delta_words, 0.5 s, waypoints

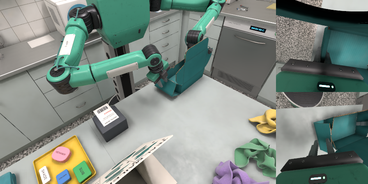R 79 537 630, 27 93 24, 70 -36 61, 28. L 285 604 814, 7 100 -6, -75 1 -66, 9. Camera 625, -7 68 73, 100 10 0

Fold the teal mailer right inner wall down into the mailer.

R left 20 down 25 near 20 tipaway 4 tipright 4 open 1 L down 6 tipaway 1 close 5
